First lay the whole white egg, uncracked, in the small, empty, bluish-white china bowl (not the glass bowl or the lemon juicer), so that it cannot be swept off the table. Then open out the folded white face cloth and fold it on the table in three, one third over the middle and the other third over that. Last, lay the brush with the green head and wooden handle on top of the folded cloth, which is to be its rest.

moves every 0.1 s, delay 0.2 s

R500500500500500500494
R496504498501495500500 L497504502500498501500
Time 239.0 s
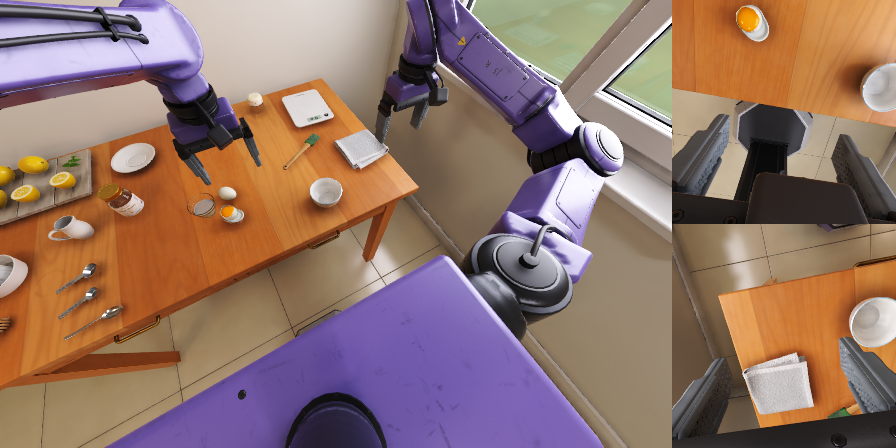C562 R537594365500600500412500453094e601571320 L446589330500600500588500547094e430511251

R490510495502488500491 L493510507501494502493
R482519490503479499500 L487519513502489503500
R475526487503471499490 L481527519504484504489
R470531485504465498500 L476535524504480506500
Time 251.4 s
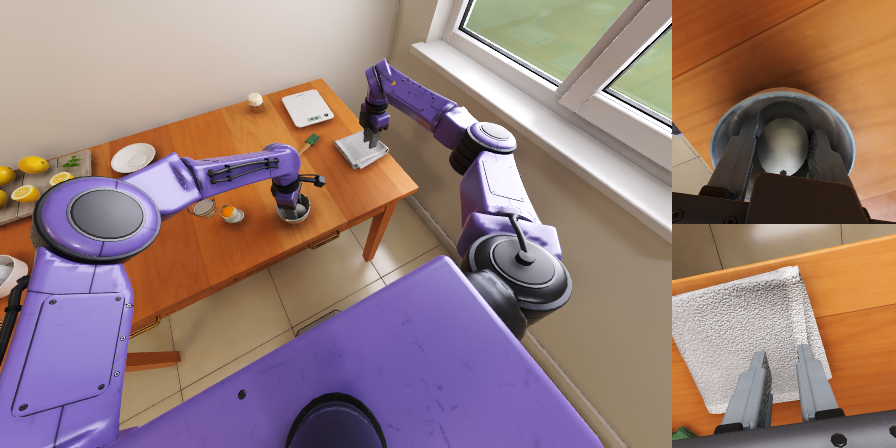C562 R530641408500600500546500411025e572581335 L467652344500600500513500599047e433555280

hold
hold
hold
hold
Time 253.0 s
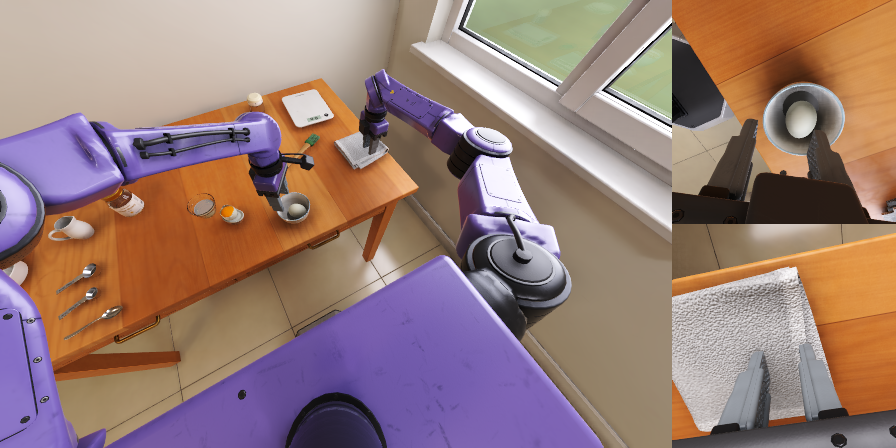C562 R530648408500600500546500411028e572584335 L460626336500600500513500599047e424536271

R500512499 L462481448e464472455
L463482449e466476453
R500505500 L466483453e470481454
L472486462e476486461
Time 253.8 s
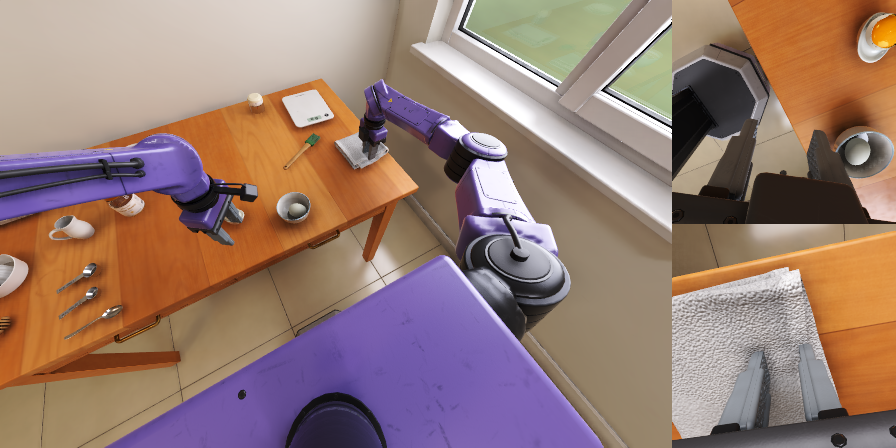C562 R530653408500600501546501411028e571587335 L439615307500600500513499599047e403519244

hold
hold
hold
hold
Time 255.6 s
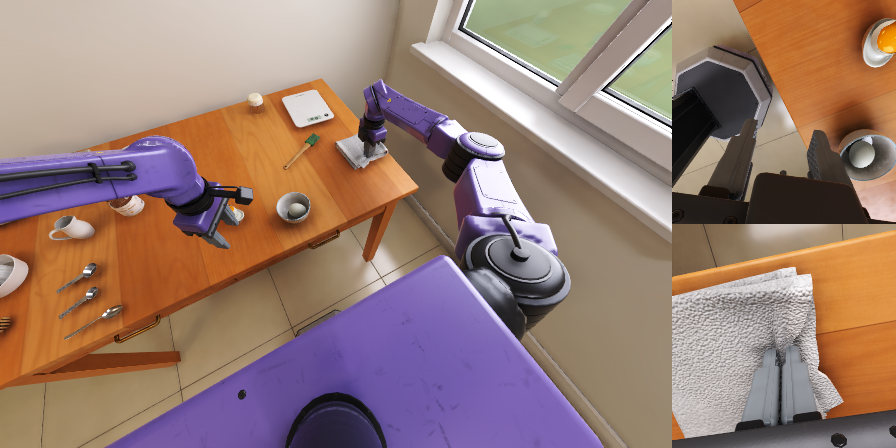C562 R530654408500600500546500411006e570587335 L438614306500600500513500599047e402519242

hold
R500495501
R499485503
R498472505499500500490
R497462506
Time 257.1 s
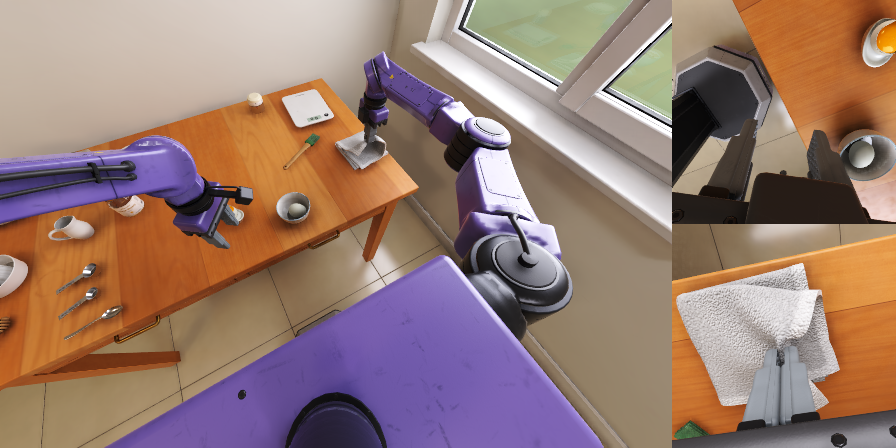C562 R529638410500600499546499411004e569580337 L438614306500600500513500599047e402519242

R510506482e525508491
R509510482
R505514490
R500517499
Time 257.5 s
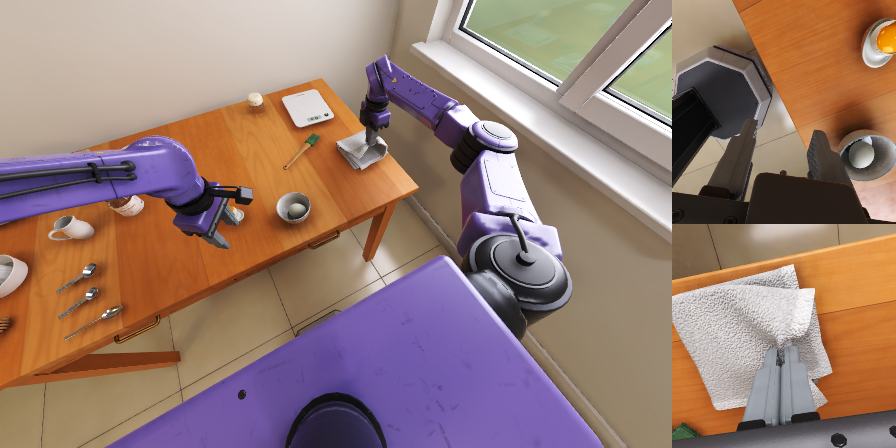C562 R531639407501600500546499411004e574581335 L438614306500600500513500599047e402519242

R497518505
R496517507500500500527
R497512505
hold
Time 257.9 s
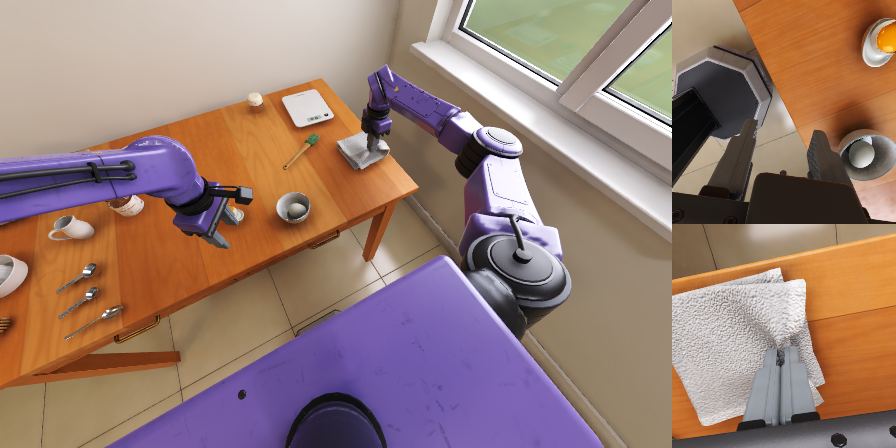C562 R531644405500600499546499411004e575583334 L438614306500600500513500599047e402519242

hold
R500499500
R499494501
R499489502
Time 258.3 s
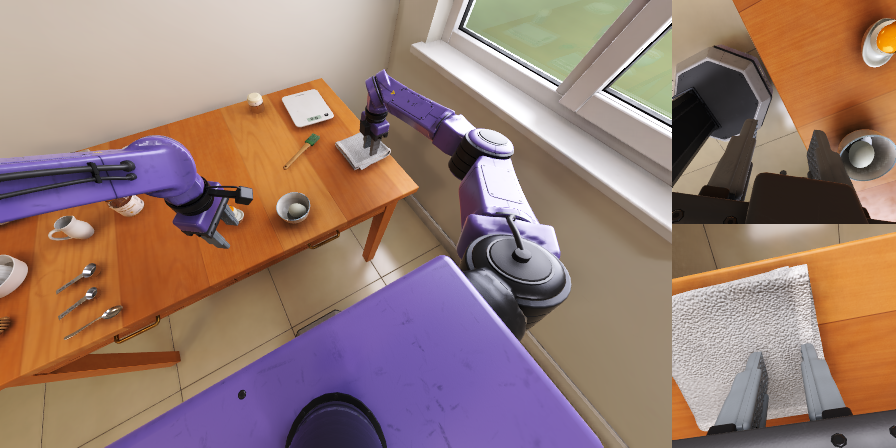C562 R531647407500600499546499411031e573584335 L438614306500600500513500599047e402519242

R498486503
R499487502
R499491502
hold
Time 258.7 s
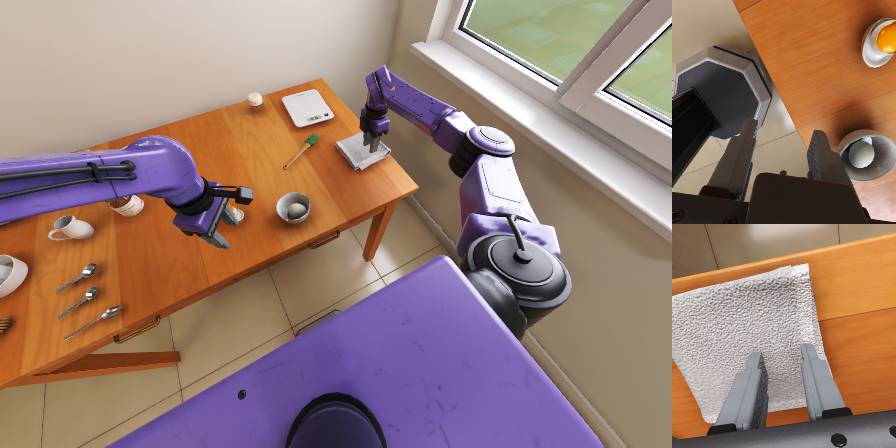C562 R530644407500600499546499411031e572583335 L438614306500600500513500599047e402519242

hold
hold
R500510500
R499520500501500500500
R499526500
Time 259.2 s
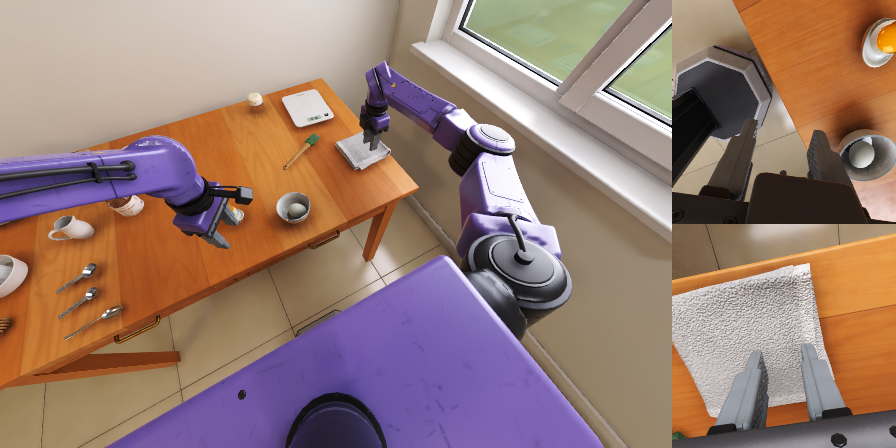C562 R530642408500600499546499411031e572582335 L438614306500600500513500599047e402519242

R499525501
R500522501
R500518500
R500511500
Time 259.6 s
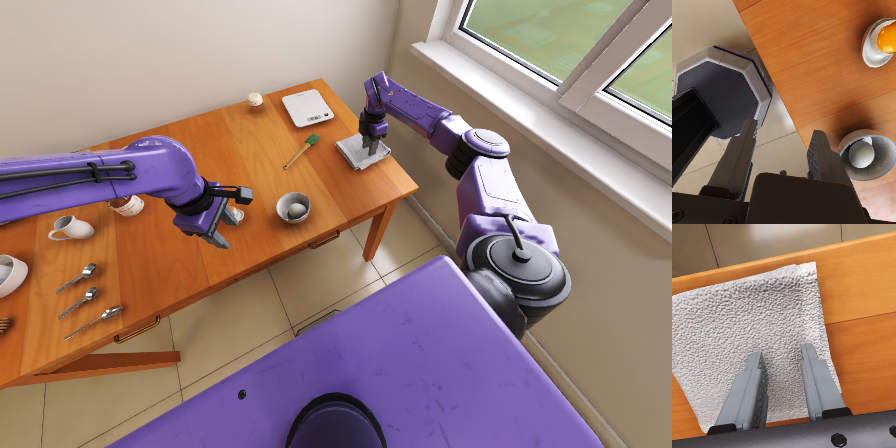C562 R530649408500600500546500411031e571585335 L438614306500600500513500599047e402519242

R500506499
R500503500500499500500
hold
R500503500
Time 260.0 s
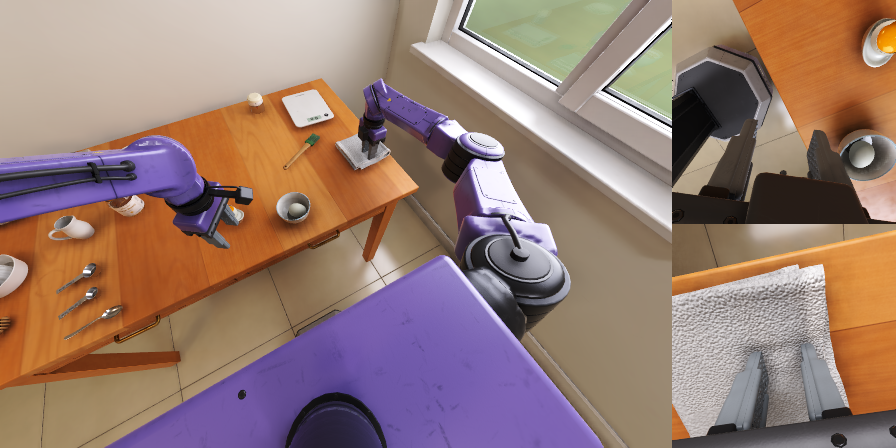C562 R530653408500600500546500411031e570587335 L438614306500600500513500599047e402519242

R500503500500500500490
R500503500500500500490
R501503500500500500490
R501503500500500500490
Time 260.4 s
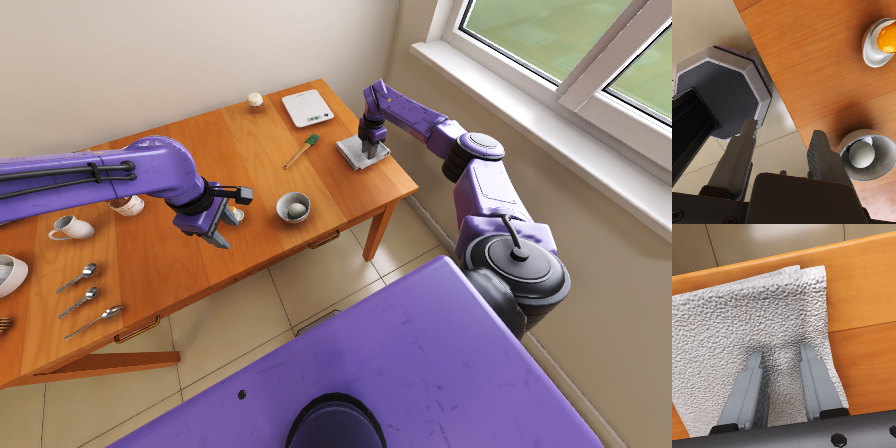C562 R530653408500600500547500412022e570587335 L438614306500600500513500599047e402519242

R501503500500500500493
R501503500500500500493
R501503500500500500495
hold
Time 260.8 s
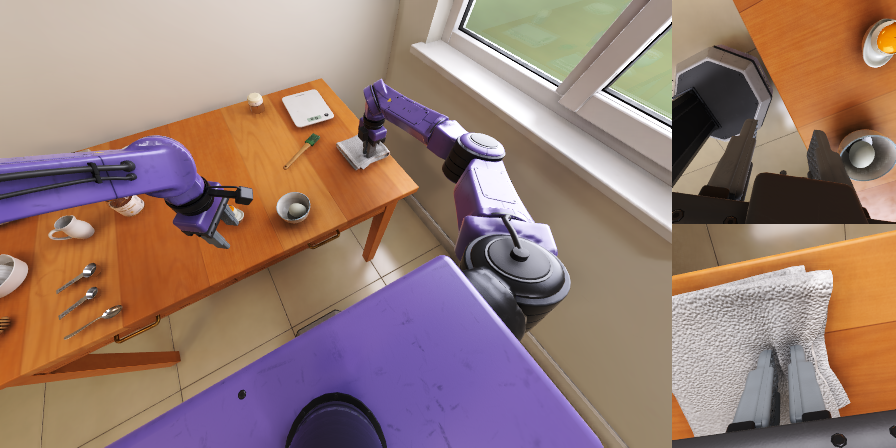C562 R530653408500600501547501412010e570587335 L438614306500600500513500599047e402519242

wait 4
R500494502
R499484503
R498471506
R497463506
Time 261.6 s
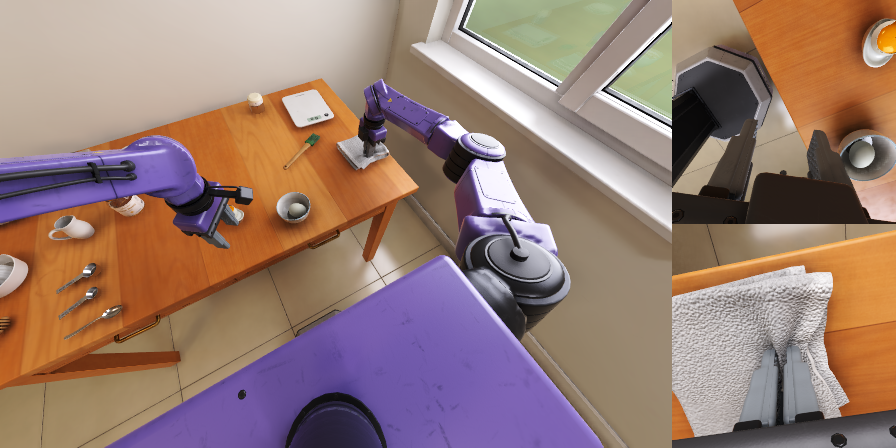C562 R530653408500600501547501412008e571587335 L438614306500600500513500599047e402519242

R496462506
R496469504
R498481503
hold
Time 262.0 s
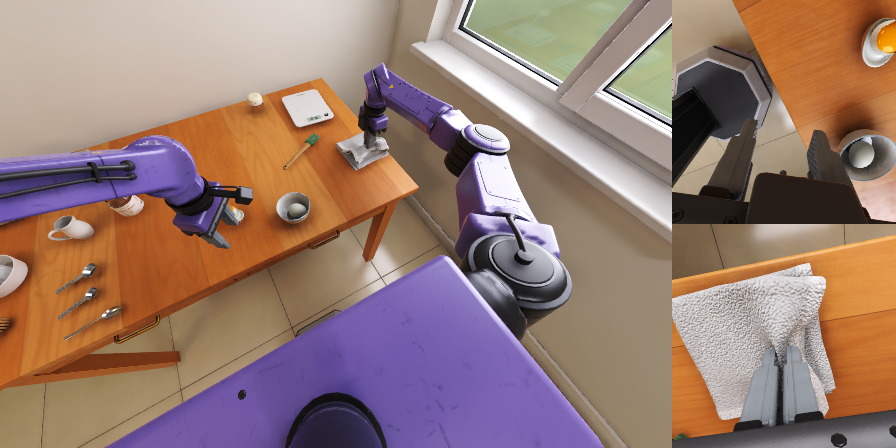C562 R529643410500600501547501412007e570582336 L438614306500600500513500599047e402519242

hold
hold
hold
hold
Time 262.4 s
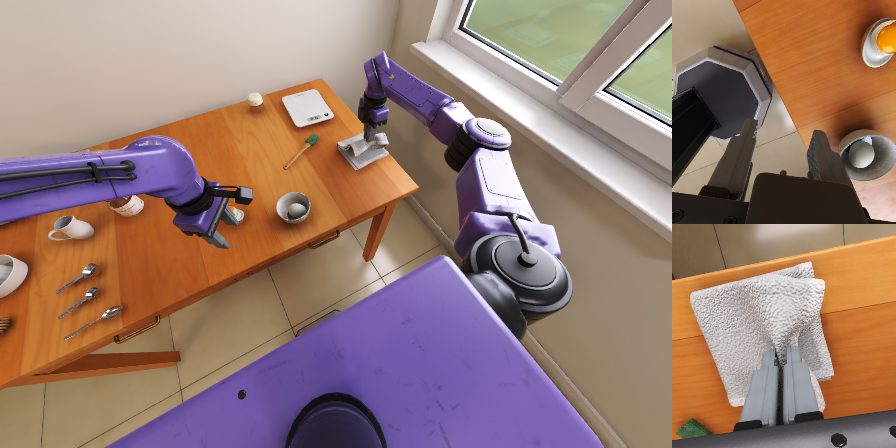C562 R529638411500600501547501412007e569580337 L438614306500600500513500599047e402518242

hold
hold
hold
hold
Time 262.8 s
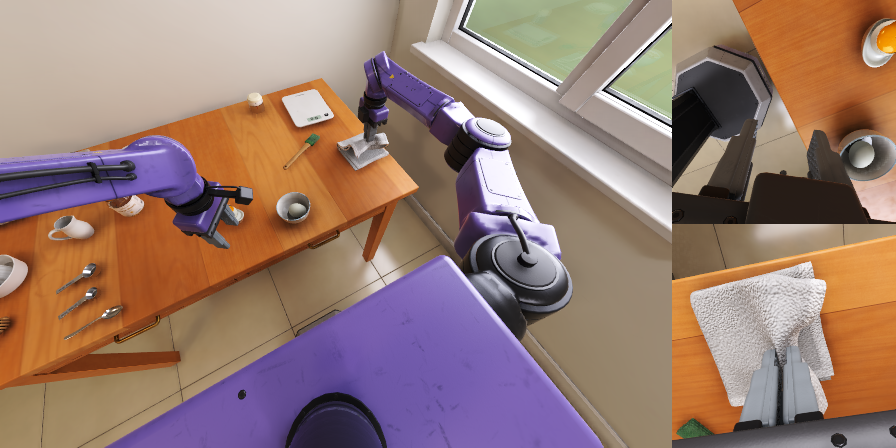C562 R529638411500600501547501412007e569580337 L438614306500600500513500599047e402519242

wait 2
R497489501
R494476502
R489458504499500500500
R485446505
R480438505
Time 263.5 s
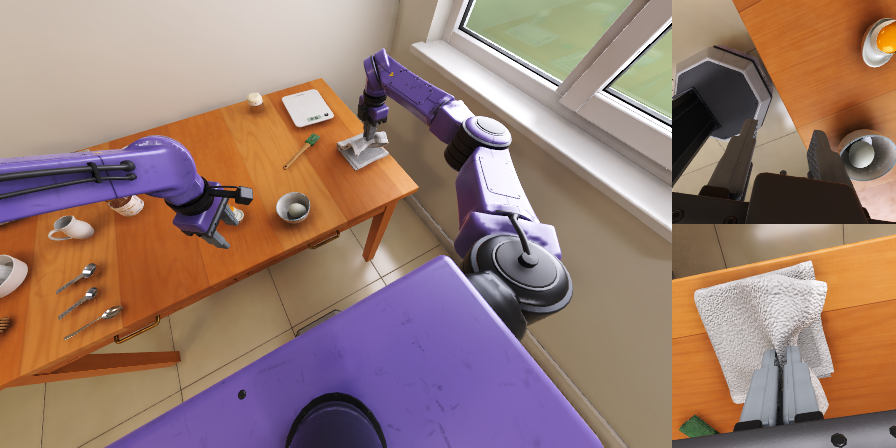C562 R528635411500600501547501412007e568579337 L438614306500600500513500599047e402519242

R475435505501501500500
R470436505504501501500
R466438505506500502500
R461441505508500503500
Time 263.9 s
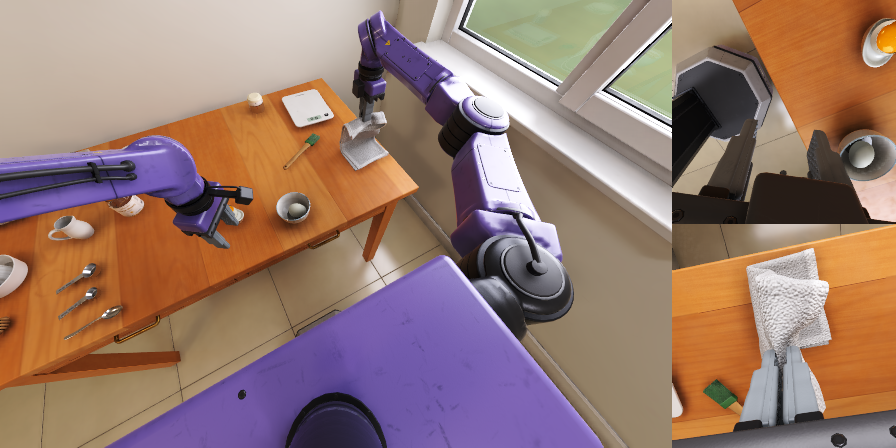C562 R522616413500600500547500412007e561569339 L438614306500600500513500599047e402519242

R456445504508500503500
R452453504509500503500
R450462503509500503500
R451472503509500504500
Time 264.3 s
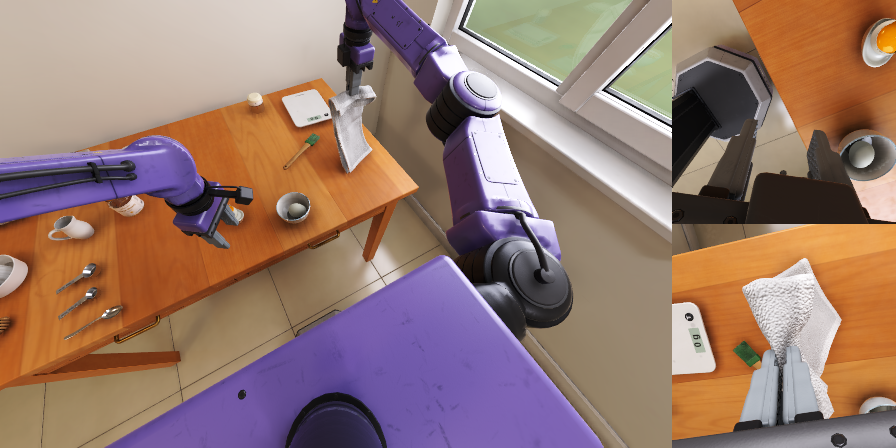C562 R510596414497600508546508412007e552560339 L438614306500600500513500599047e402519242

R454481504509500505500
R455488504509500506500
R456494504510500506500
R460498503509500505500 L500500500
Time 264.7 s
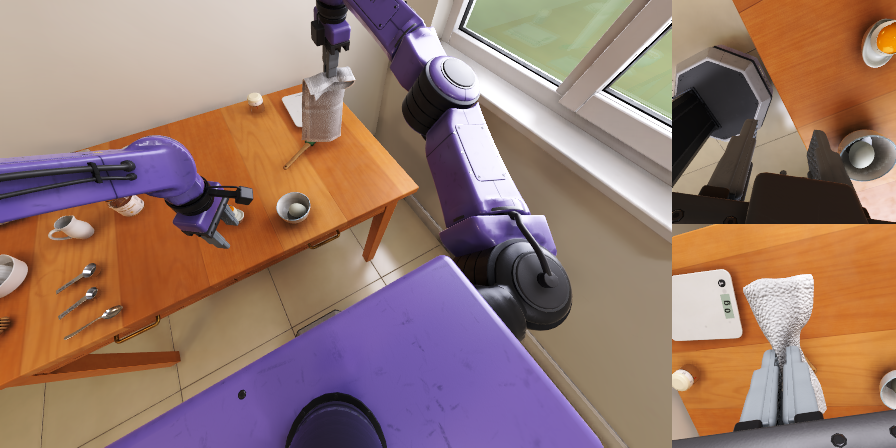C562 R494586416493598517546519413007e540555337 L438614306500600500513500599047e402519242

R466500503507499505500
R478500502
R489500501502500502500
hold
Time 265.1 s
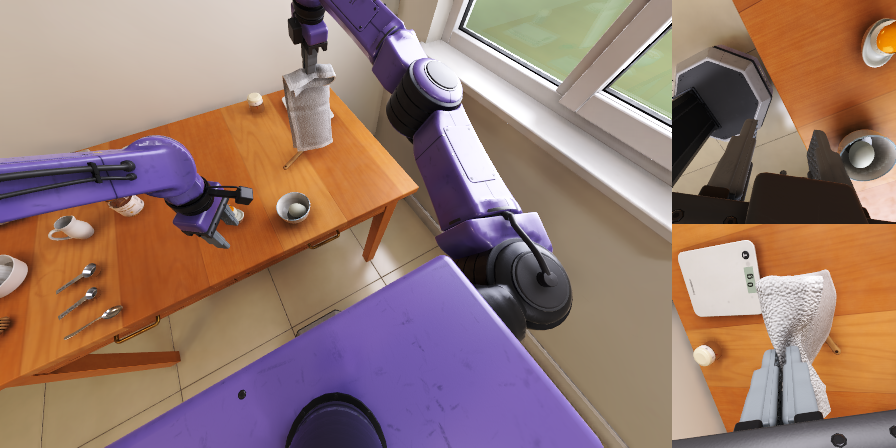C562 R480584417488596527544530415007e533555336 L438614306500600500513500599047e402519242

R500500500501500500500
hold
hold
hold
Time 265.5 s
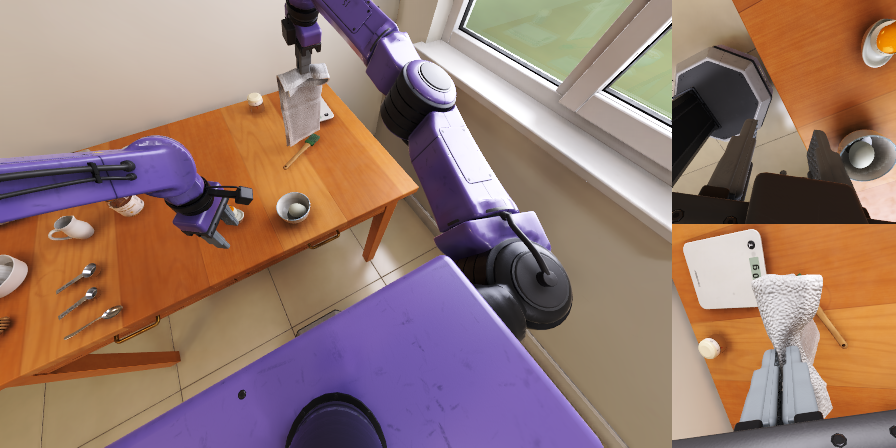C562 R477584417486595529544532416007e532555335 L438614306500600500513500599047e402519242

hold
hold
R500499500
hold
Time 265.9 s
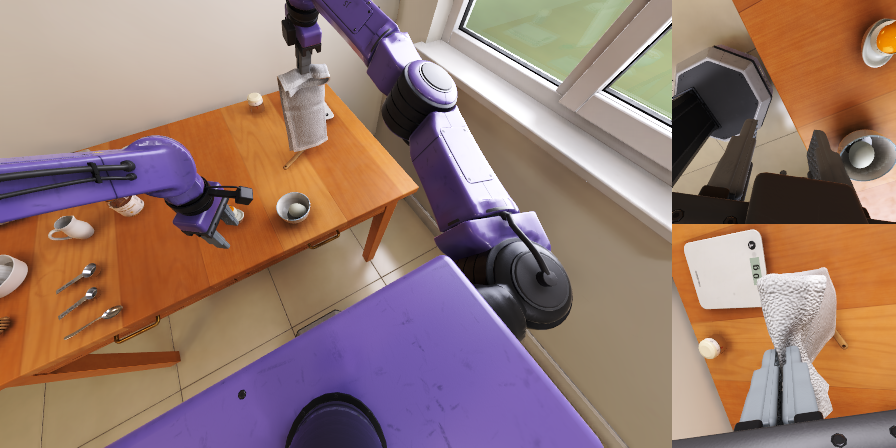C562 R477584417486595529544532416007e532555336 L438614306500600500513500599047e402519242

hold
hold
hold
hold
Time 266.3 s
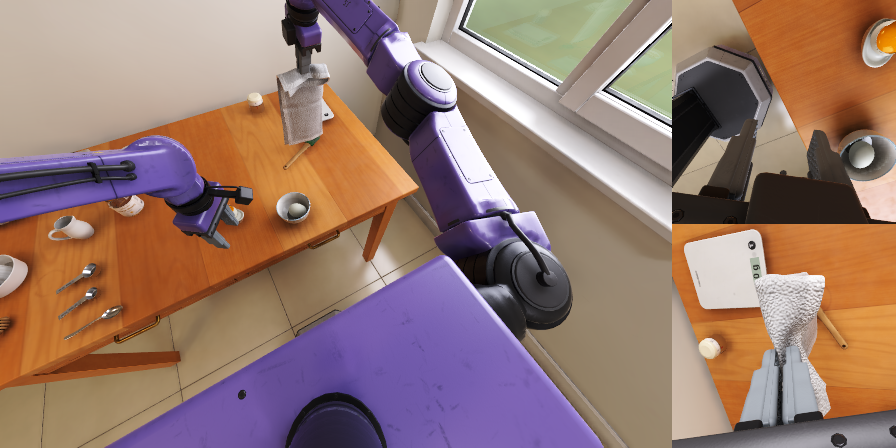C562 R477584417486595529544532416007e532555336 L438614306500600500513500599047e402519242

hold
hold
hold
hold
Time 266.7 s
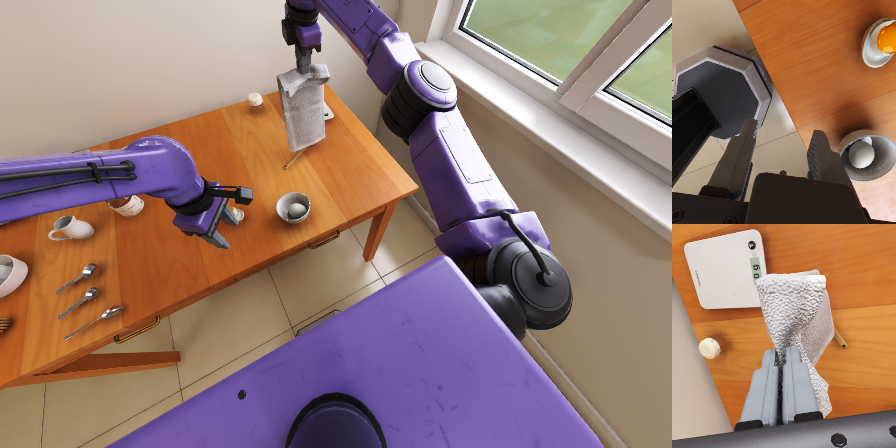C562 R477584417486595529544532416007e532555336 L438614306500600500513500599047e402519242

hold
hold
hold
hold
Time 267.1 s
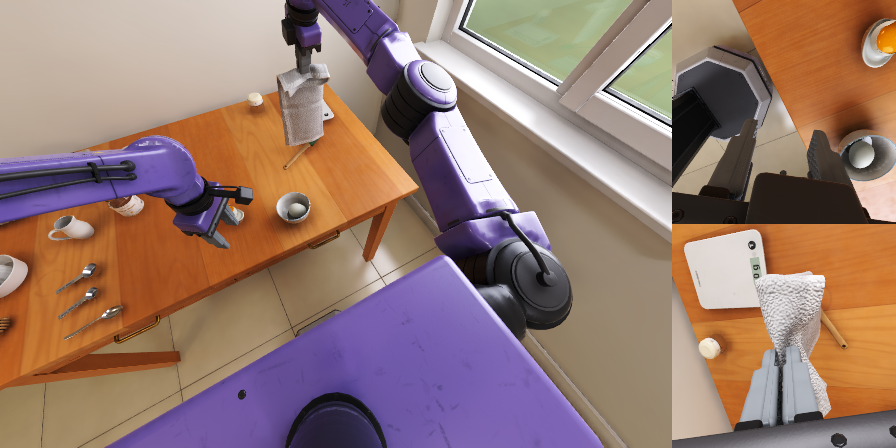C562 R477584417486595529544532416007e532555336 L438614306500600500513500599047e402519242

hold
hold
hold
hold
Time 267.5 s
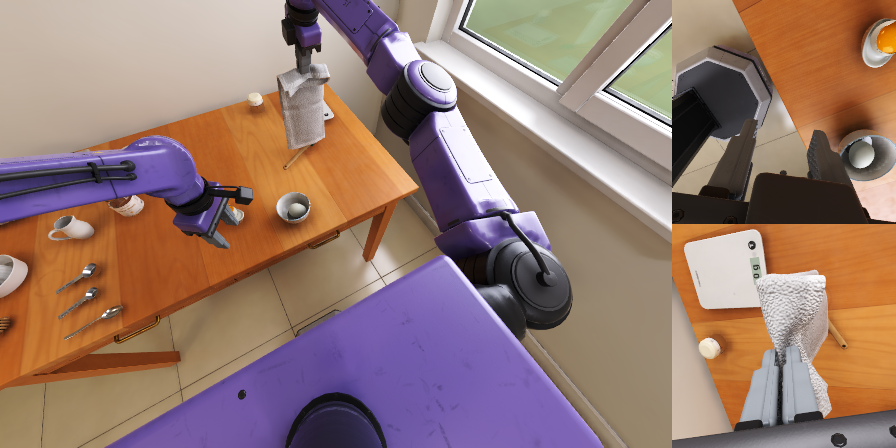C562 R477584417486595529544532416007e532555336 L438614306500600500513500599047e402519242

hold
hold
hold
hold
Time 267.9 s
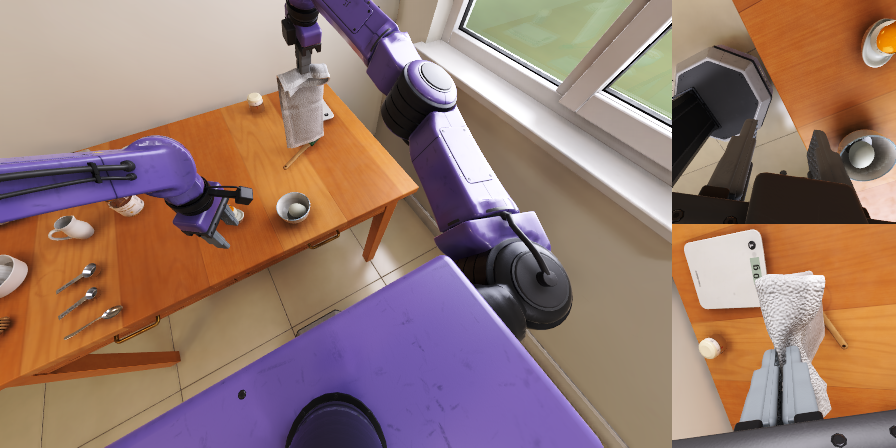C562 R477584417486595529544532416007e532555336 L438614306500600500513500599047e402519242

hold
hold
hold
hold
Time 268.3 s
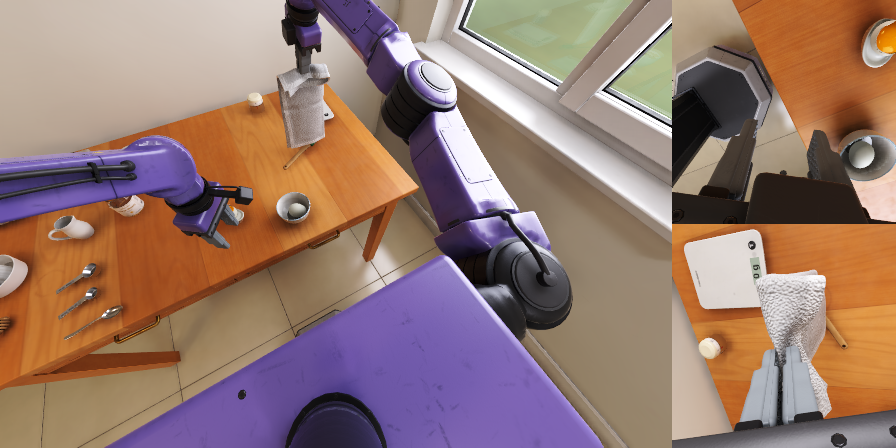C562 R477584417486595529544532416007e532555336 L438614306500600500513500599047e402519242

hold
hold
hold
hold
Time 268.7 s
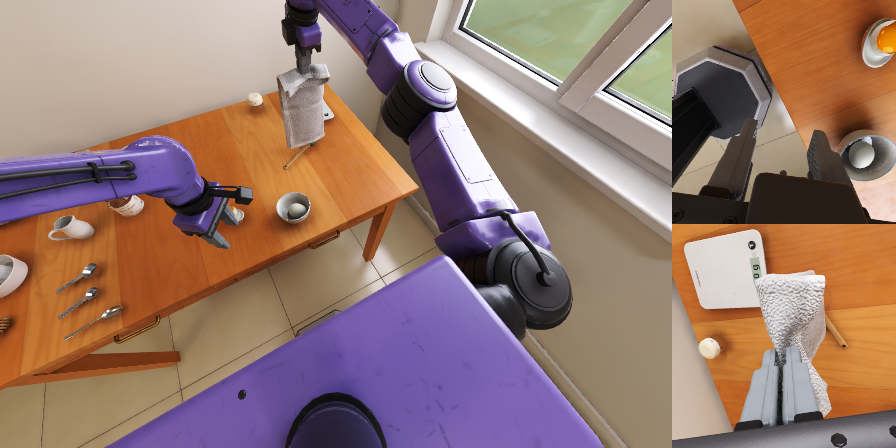C562 R477584417486595529544532416007e532555336 L438614306500600500513500599047e402519242

R504507493496500498500
R508515485492500496500
R512524476488500494500e512512506
R515529471486500493500
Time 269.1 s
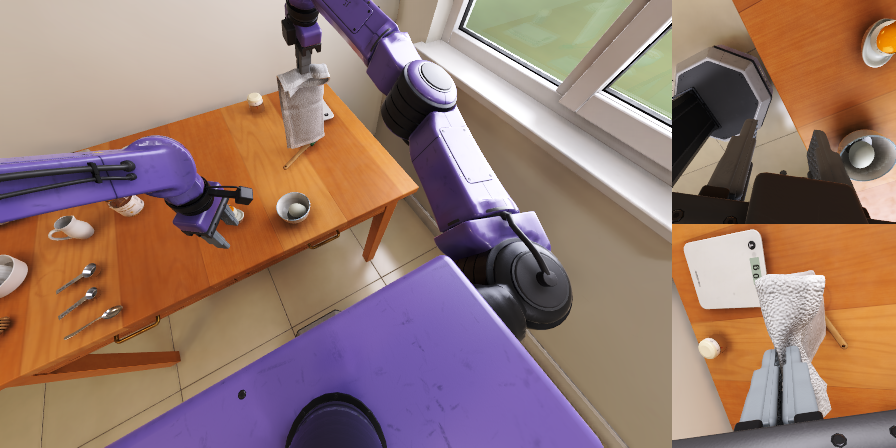C562 R477585417486595528544531416007e532555336 L438614306500600500513500599047e402519242

R517532468485500493500
R519535466485500493500
R520537463486500493500
R520539462488500494500
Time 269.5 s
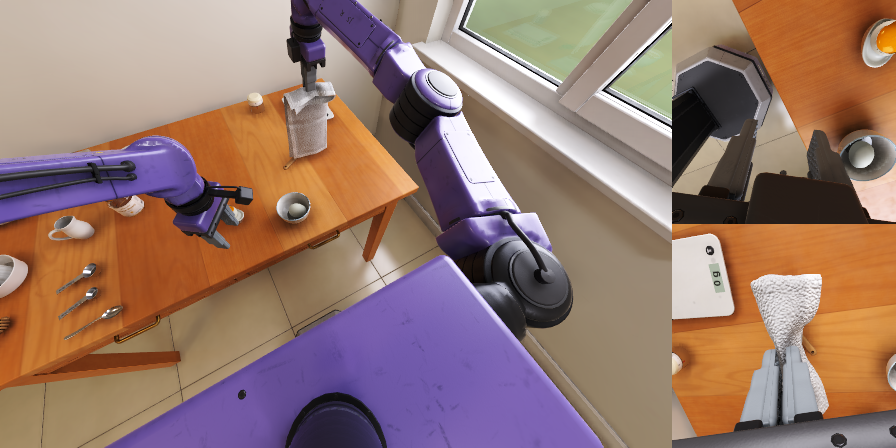C562 R482593408493599514546516413007e537560338 L438614306500600500513500599047e402519242

R521541460491500496500
R522542459493500497500
R523542458494500497500
R523542457494500497500
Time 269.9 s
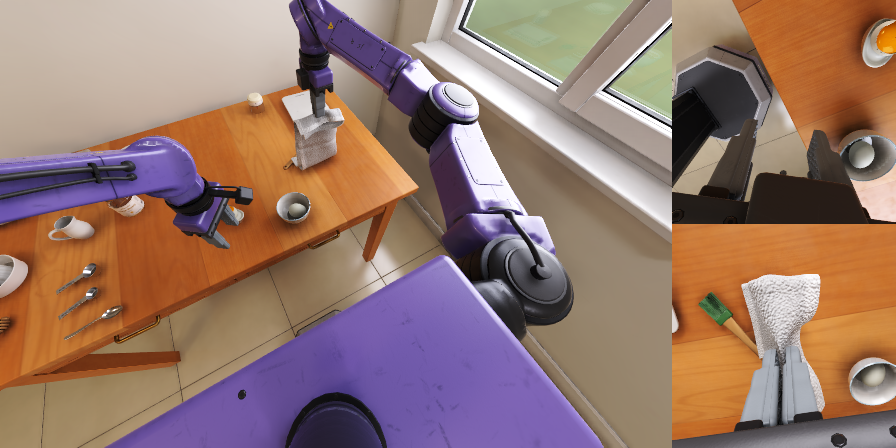C562 R488606396500600501547501412007e549566340 L438614306500600500513500599047e402519242

R523542456494500497500
R523541455493500497500
R525539454492500496500
R526537453490500495500
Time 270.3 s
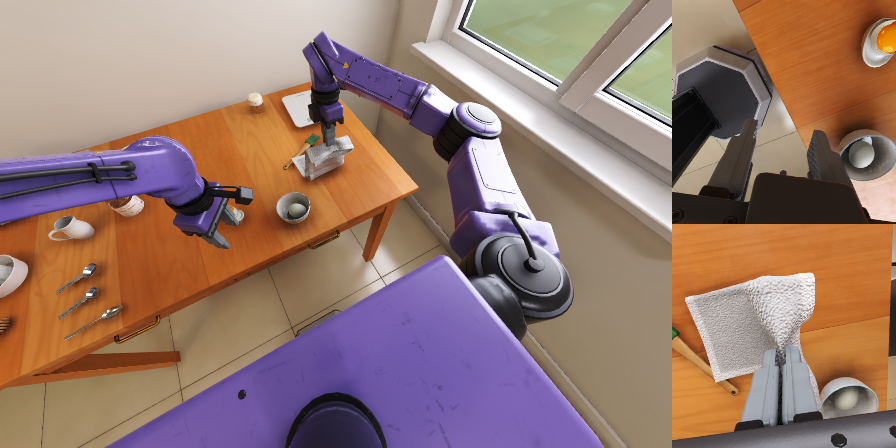C562 R495620382503600495547494412006e563575338 L438614306500600500513500599047e402519242

R526535451489500494500
R525534452488500494500e522517490
R523534457488500494500
R519533464489500495500
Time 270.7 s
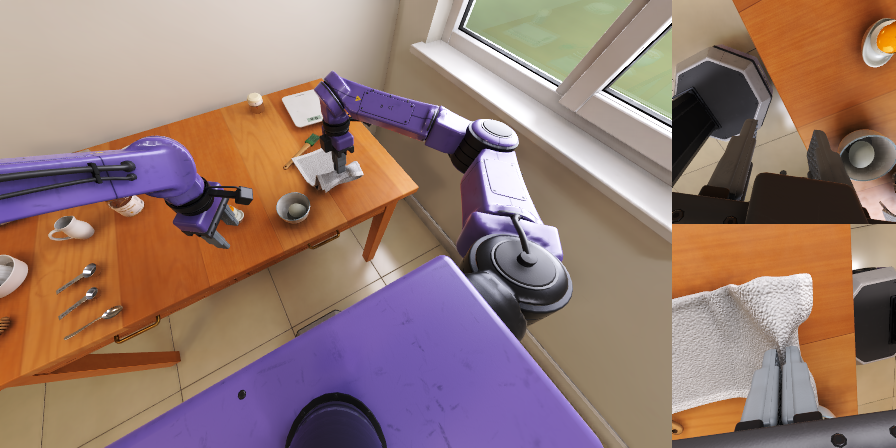C562 R504633367508599485546483413006e573580335 L438614306500600500513500599047e402519242

R513531475492500496500
R508529484495500497500
R505526491496500498500
R503523495
